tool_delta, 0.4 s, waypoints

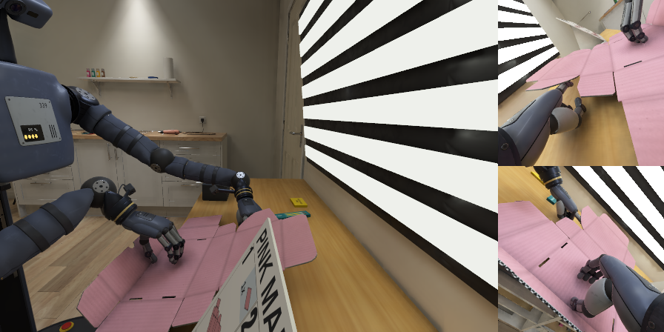R -209 356 529, 18 98 -3, 98 -18 5, 40, tips 14 19 124, 20 72 125, 4 76 125, -12 77 122, -27 79 109. L 3 388 664, 9 94 -33, -26 34 90, 0, tips 33 -77 95, 27 -142 98, 5 -40 64, -10 -38 59, -22 -38 57. Base. Camera 376, 0 22 98, 100 -2 0

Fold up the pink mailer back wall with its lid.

R499499515516500500504t501499501i500504501m500499500r500500500l500500500 L498500501500500500501t500500500i499497498m500500501r499501500l500500500 B500500500
